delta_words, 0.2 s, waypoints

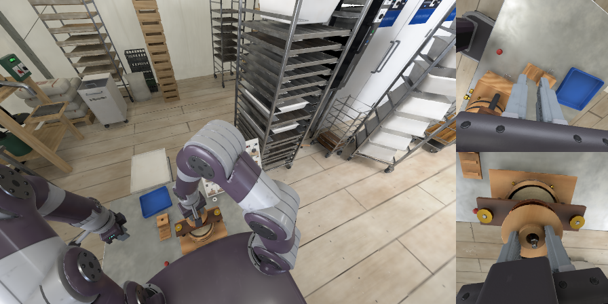R -136 660 252, 0 100 0, 80 0 60, 39. L -410 656 173, 0 100 0, -68 0 73, 18. Base. Camera 937, 0 73 68, 100 0 0

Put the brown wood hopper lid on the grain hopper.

R down 6 away 1 tipaway 0 close 39 L right 0 B500500500
